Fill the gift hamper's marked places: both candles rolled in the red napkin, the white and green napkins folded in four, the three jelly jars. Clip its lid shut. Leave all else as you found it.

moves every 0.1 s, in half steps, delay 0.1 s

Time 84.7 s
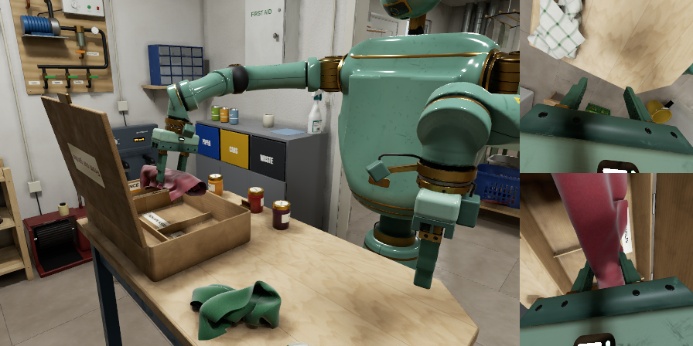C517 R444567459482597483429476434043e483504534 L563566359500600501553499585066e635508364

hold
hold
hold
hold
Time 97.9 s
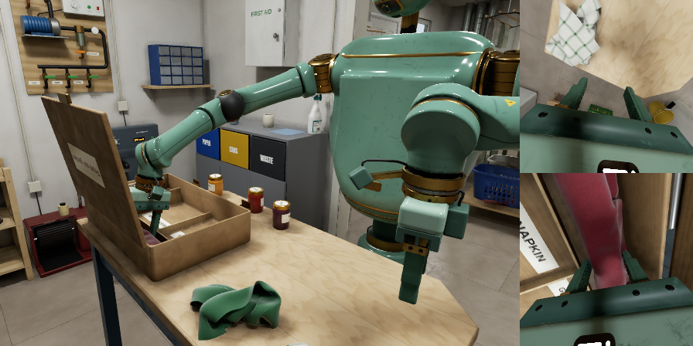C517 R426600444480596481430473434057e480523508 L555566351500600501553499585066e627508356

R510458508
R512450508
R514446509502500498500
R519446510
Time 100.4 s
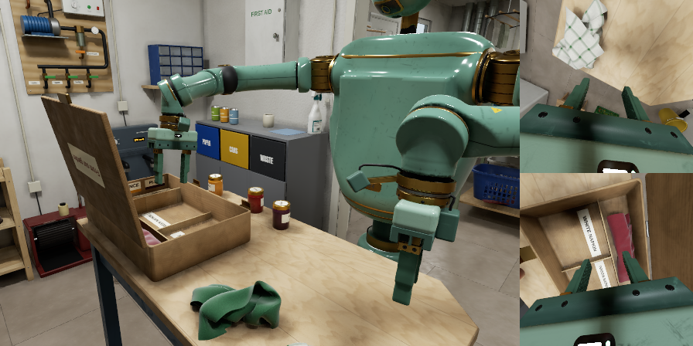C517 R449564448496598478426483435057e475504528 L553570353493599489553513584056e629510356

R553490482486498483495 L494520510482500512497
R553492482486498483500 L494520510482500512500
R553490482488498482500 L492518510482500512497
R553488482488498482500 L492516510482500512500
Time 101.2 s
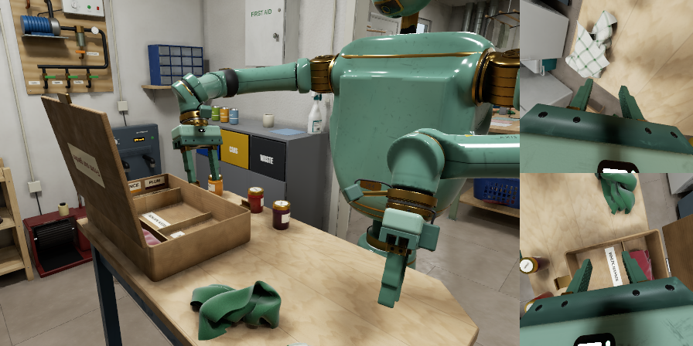C517 R471560440521590461425489435054e476507532 L550578356476590464548543576044e632517357

R555488481486498483500e501504506 L492516510482500512497
R554488484486498483495 L494518510482500510500
R554486484488498482500 L494516510482500510497
R553488482488498482500 L492516510482500512500
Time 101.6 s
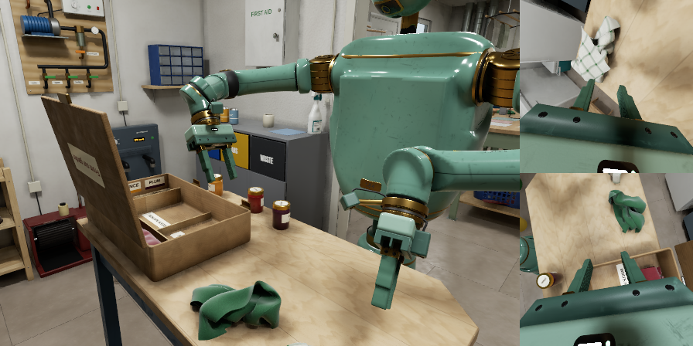C517 R484557436533581452424493435052e476508534 L548582358469581451543558569038e631523359

R553488482486496483500 L492518510482500512497
R553488482486496483500 L493520506480500513500
R551486482486498483500 L493522504480500513497
R553488482488498482503 L492528502482498512500
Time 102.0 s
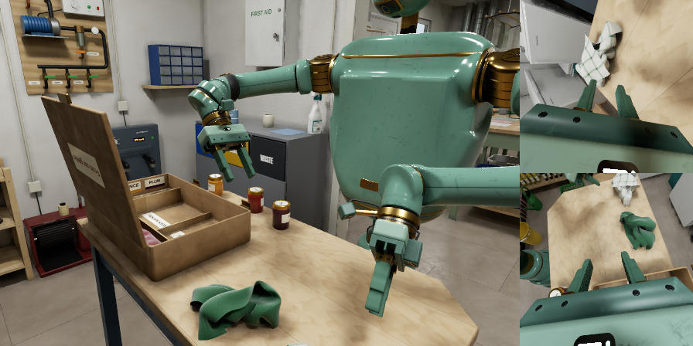C517 R494555432543573447425496434052e476511534 L546586359463572442538569561032e630527361

R551488482488498482500 L491530498484496510500
R547488483488498484495 L492536494485494507500
R544488484489498486500 L493536489487494507500e485524516
R536490488491498488500 L495532489489496507500e487518513
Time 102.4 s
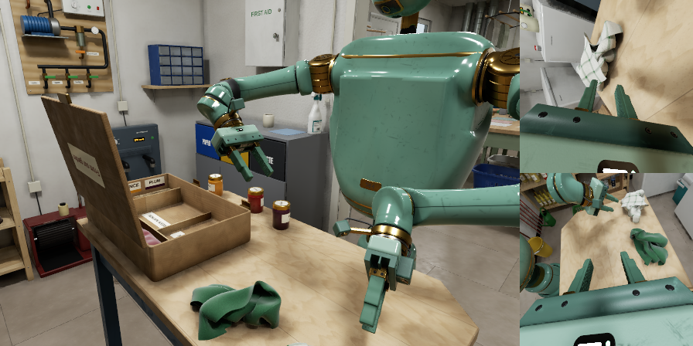C517 R504553429551563442425499433050e477514533 L544593358460563433532578554032e627534364

R527492492492498492500 L498524490491498506503e490514510
R514496497495500495500 L499514496
R506498499 L500504500498498500495
hold
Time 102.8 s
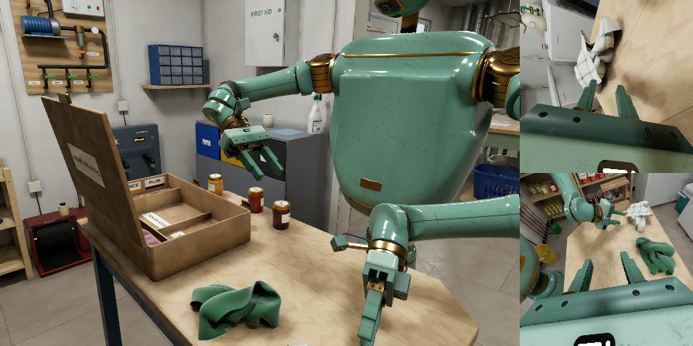C517 R509551427555557439426500433050e477517533 L544597357460558429528582550034e625537366

L500500500500500500500
hold
hold
hold
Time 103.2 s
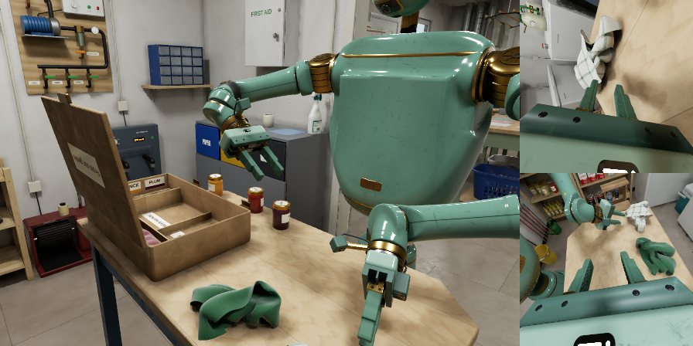C517 R509552427555557439426500433050e477517533 L543597357460558429528582550030e625537366

hold
L499498496
L496500491500500500503
L493500485
L492500483500500500495
L489498480
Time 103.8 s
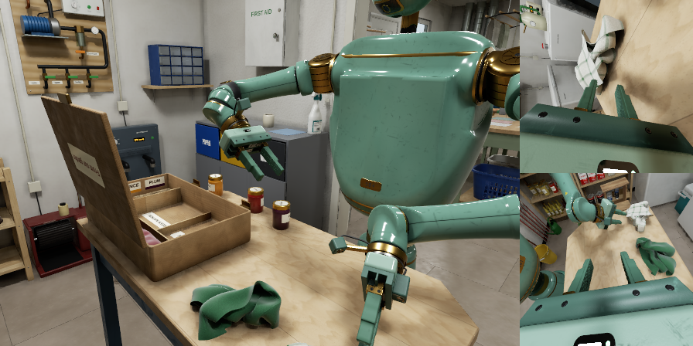C517 R509552427555557439426500433050e477517533 L543597355460558429528582550033e625537366

L489498478
L487498478
L489498480
L492500483
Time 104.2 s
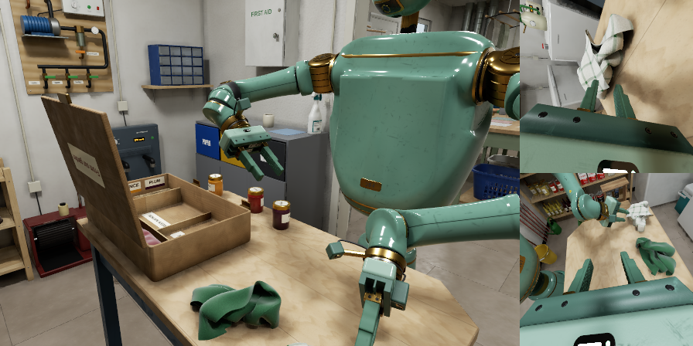C517 R509552427555557439426500433050e477517533 L540597350460558429528582550028e624536365

L493500489
L497500495
L500498498
hold
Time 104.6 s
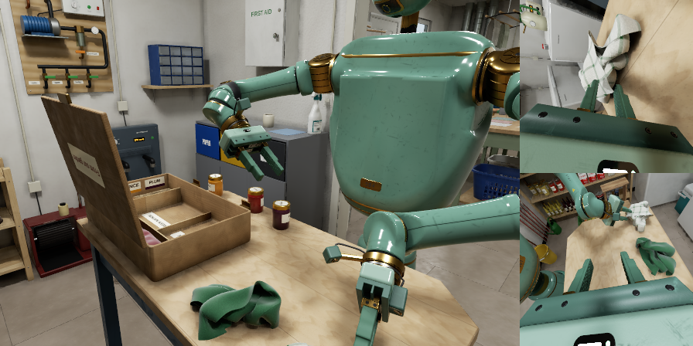C517 R509552427555557439426500433050e477517533 L539597348460558429528582550028e623535365

L500498500500500500488
hold
hold
hold
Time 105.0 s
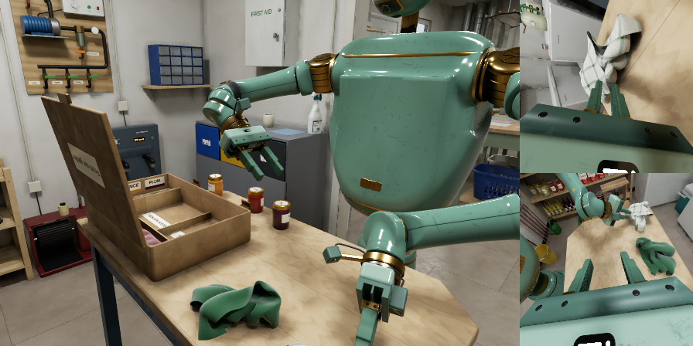C517 R509552427555557439426500433050e477517533 L539597347460558429528582550016e623535365

L502500502500500502491
hold
hold
hold
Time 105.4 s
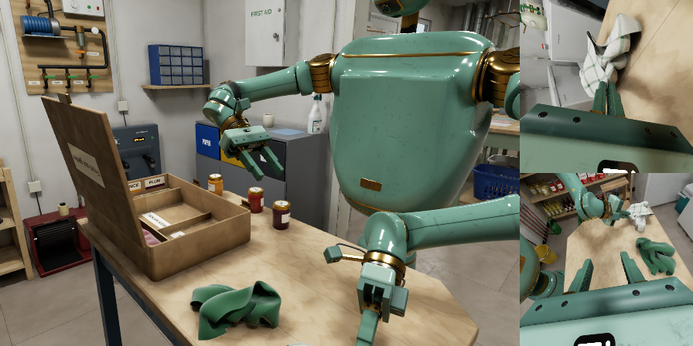C517 R509552427555557439426500433050e477517533 L539597348460557429527582550005e623535365

L500498500500500500495
hold
hold
hold
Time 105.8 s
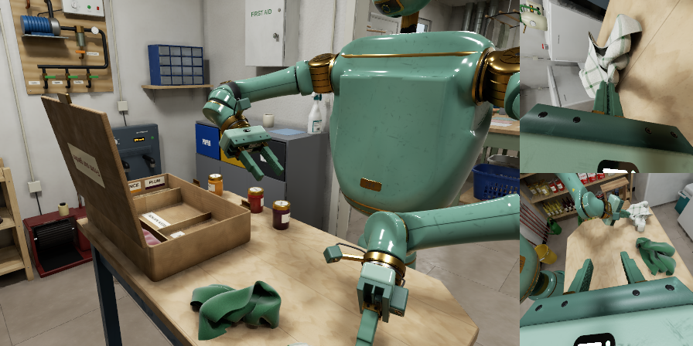C517 R509552427555557439426500433050e477517533 L539597347460558429528582551002e623535365

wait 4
L500488502503502497500
L501476504505502497500
L501464506507504494500e505470485
L501456506509506494500
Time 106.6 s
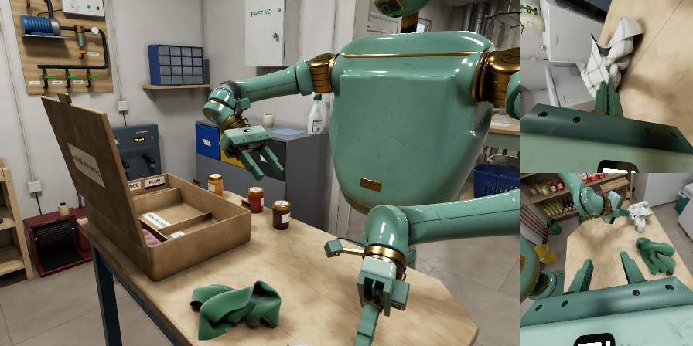C517 R509552427555557439426500433050e477517533 L539594348460560431530580552002e624533364

L501448506512506491500
L502442508512506491500
L502440510512506491500
L502442510512506491500
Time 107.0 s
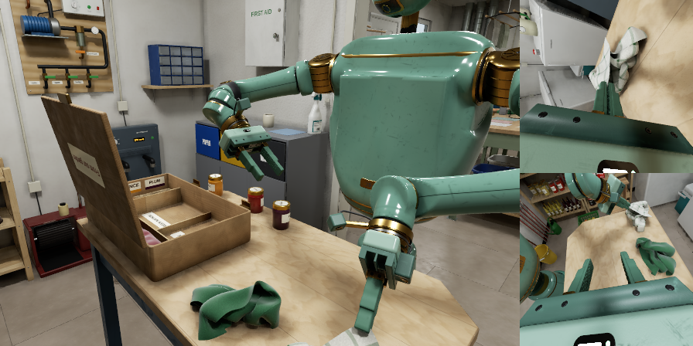C517 R509552427555557439426500433050e477517533 L539581350460569439537573557002e627524360

L503442512514506491500
L503442514514506491500
L505442515514506491500
L506444517512506489500e500456490
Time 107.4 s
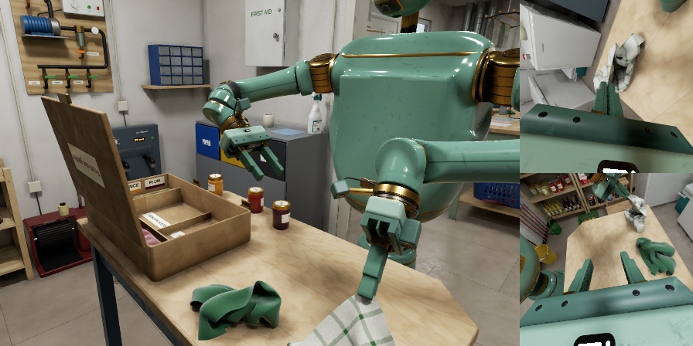C517 R509552427555557439426500433050e477517533 L540571352462576447544565562002e628518358

L507444521512506489500
L508444525514504489500
L508444525514504489500
L510442524514506489500
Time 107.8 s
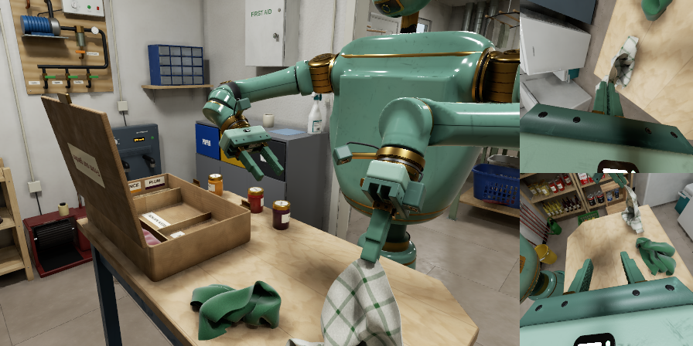C517 R509552427555557439426500433050e477517533 L541559357466583456551556566002e628510356

L510442524514506489500
L510442524514504489500
L508442525514504489500
L508442527513504487500
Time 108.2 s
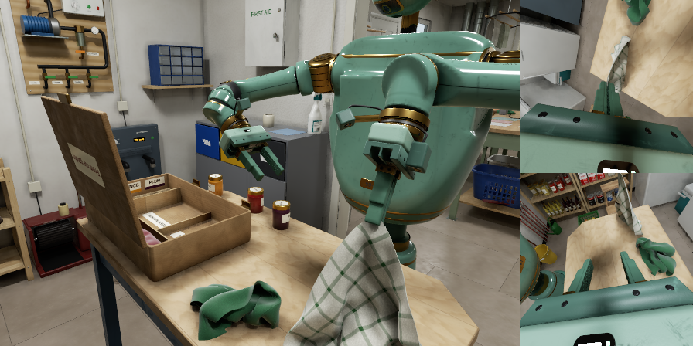C517 R509552427555557439426500433050e477517533 L543547362471589465557545568002e627502356

L508444527513504487500
L510444526514506489500
L510444526514506489500
L510444526513504487500
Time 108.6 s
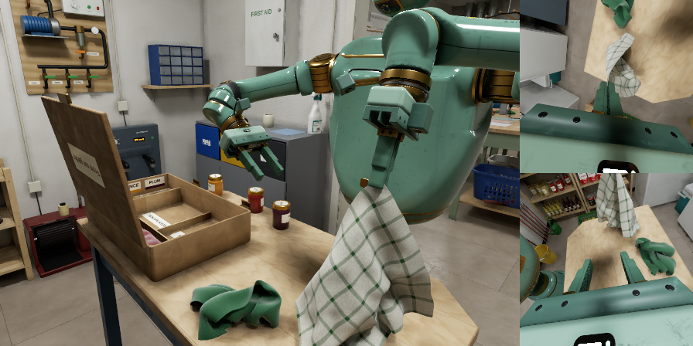C517 R509552427555557439426500433050e477517533 L545536368477594475563533570002e625493356

L510444526513504487500
L510442528513504487500
L510442528513504487500
L510444528513504487500
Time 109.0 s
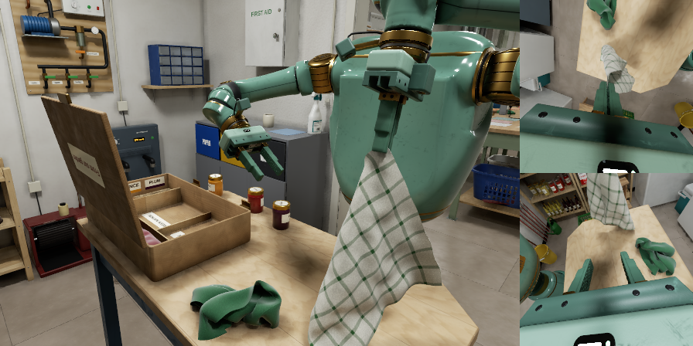C517 R509552427555557439426500433050e477517533 L547524374486598485568521570002e622484358

L510446528513504487500
L510446528511504487500
L510448528511504487500
L510452524510504488500
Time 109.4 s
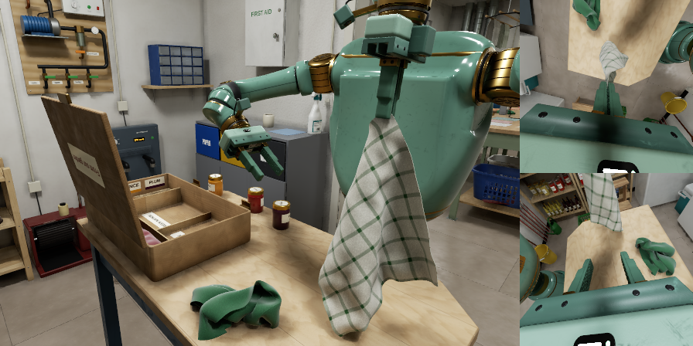C517 R509552427555557439426500433050e477517533 L549512379494600495572508569002e620474361

L508460519508504490500
L505472515507502494500
L504486509
hold
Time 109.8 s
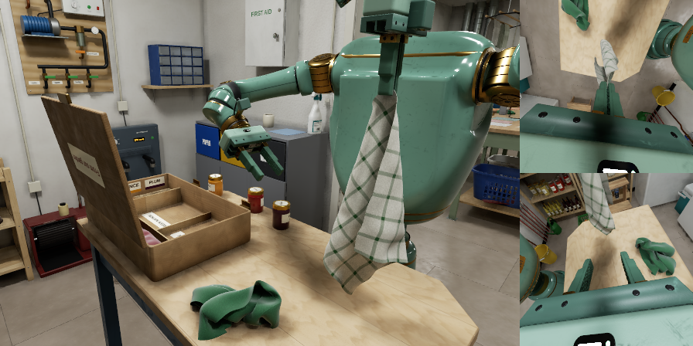C517 R509552427555557439426500433050e477517533 L550505383500600501573500568002e618467364

L502498500
hold
hold
hold
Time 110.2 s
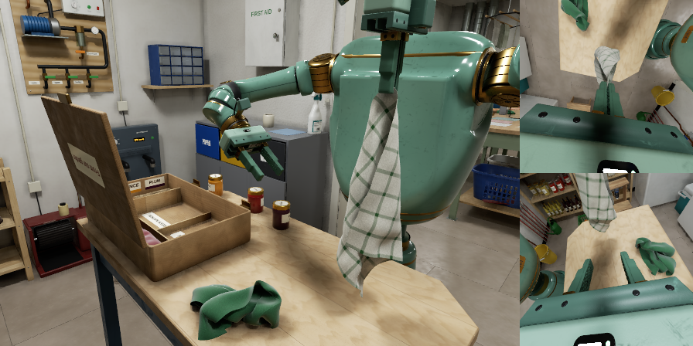C517 R509552427555557439426500433050e477517533 L550505383500600501573500568002e618467364

hold
hold
hold
L502502500500500498500
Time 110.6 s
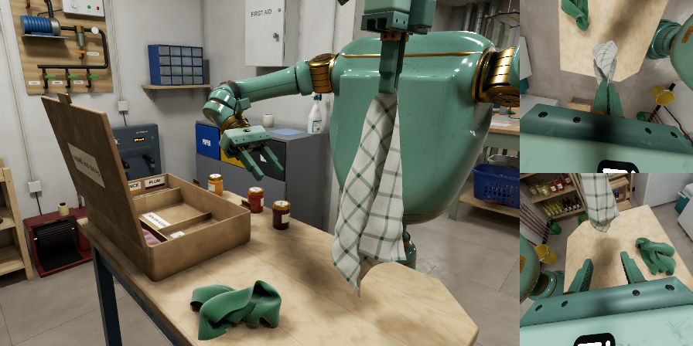C517 R509552427555557439426500433050e477517533 L550505383500600501573500568002e618467364

hold
hold
L500498502
hold
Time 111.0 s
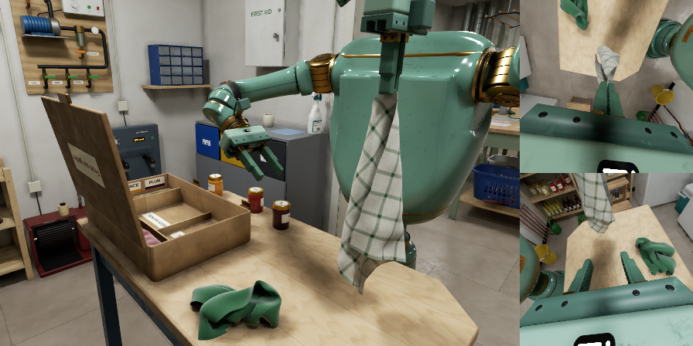C517 R509552427555557439426500433050e477517533 L551505383501600500573499568002e618467364

hold
hold
hold
hold
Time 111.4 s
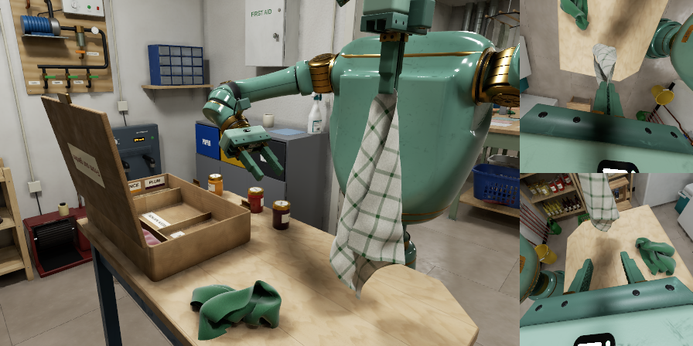C517 R509552427555557439426500433050e477517533 L550505383501600500573499568002e618467364

hold
hold
hold
hold
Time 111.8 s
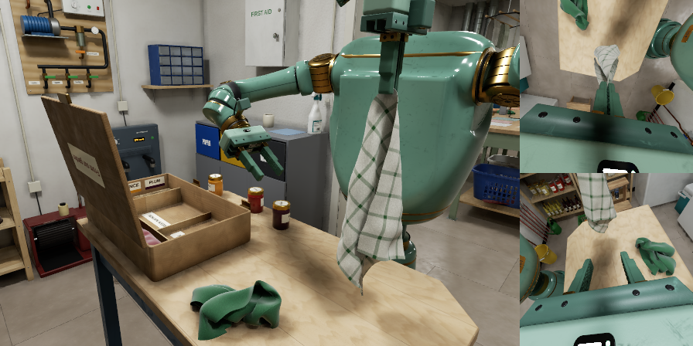C517 R509552427555557439426500433050e477517533 L550505383501600500573499568002e618467364

hold
hold
hold
hold
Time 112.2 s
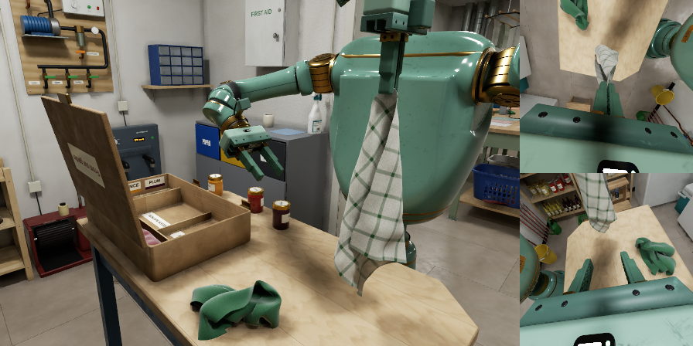C517 R509552427555557439426500433050e477517533 L550505383501600500573499568002e618467364

hold
hold
hold
hold
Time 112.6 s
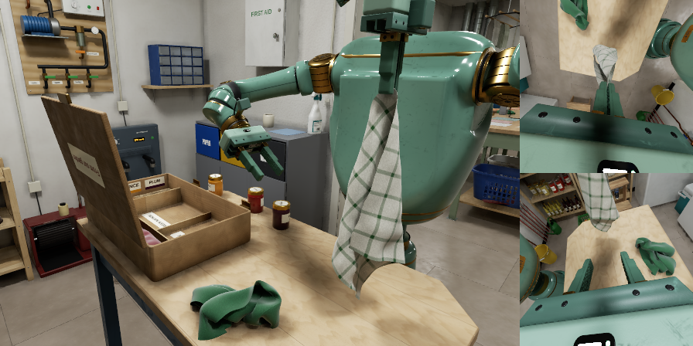C517 R509552427555557439426500433050e477517533 L550505383501600500573499568002e618467364

hold
hold
hold
hold
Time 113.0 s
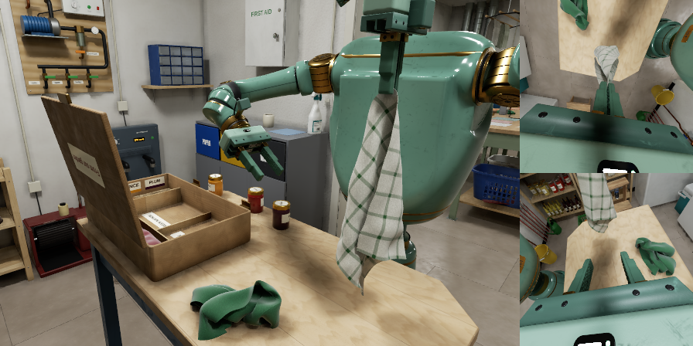C517 R509552427555557439426500433050e477517533 L550505383501600500573499568002e618467364

hold
hold
hold
hold
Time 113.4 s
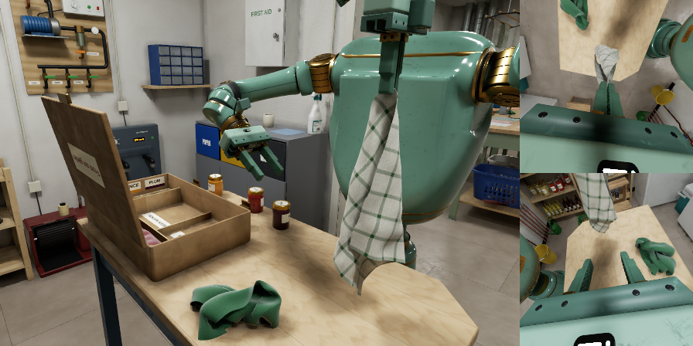C517 R509552427555557439426500433050e477517533 L550505383501600500573499568002e618467364

hold
hold
hold
hold
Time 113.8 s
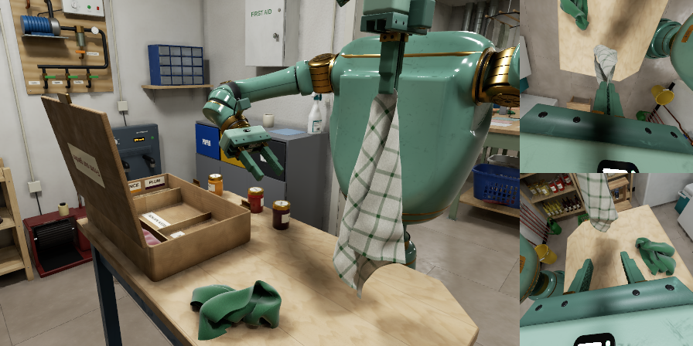C517 R509552427555557439426500433050e477517533 L550505383501600500573499568002e618467364

hold
hold
hold
hold
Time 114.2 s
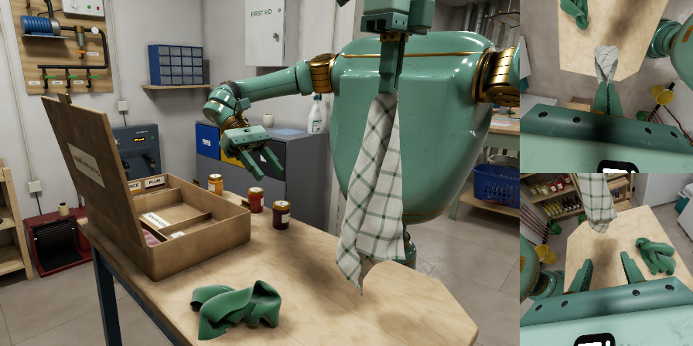C517 R509552427555557439426500433050e477517533 L550505383501600500573499568002e618467364

hold
hold
hold
hold
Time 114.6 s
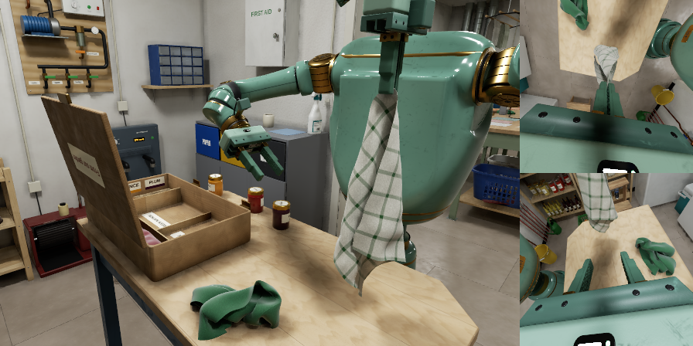C517 R509552427555557439426500433050e477517533 L550505383501600500573499568002e618467364

hold
hold
hold
hold
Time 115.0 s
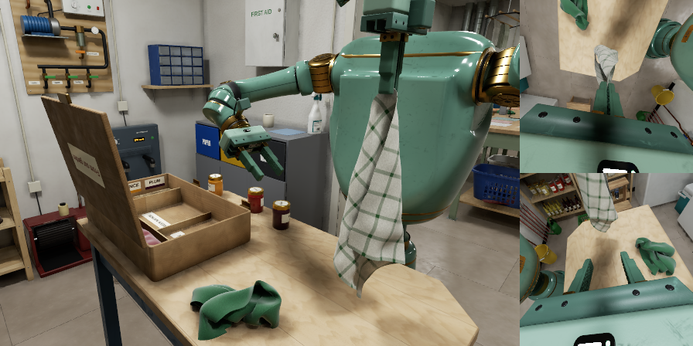C517 R509552427555557439426500433050e477517533 L550505383501600500573499568002e618467364

hold
hold
hold
hold
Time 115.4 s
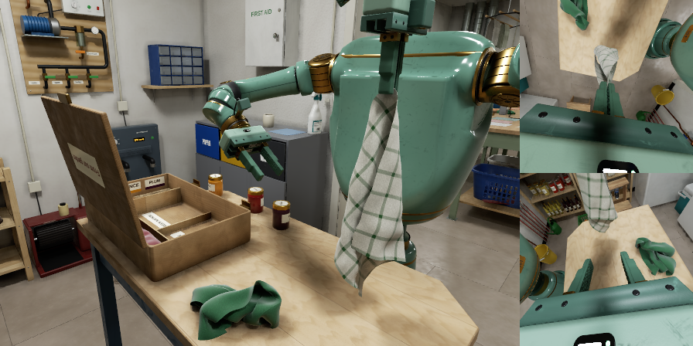C517 R509552427555557439426500433050e477517533 L550505383501600500573499568002e618467364

hold
hold
hold
hold
R502500502 L500500502500494500500
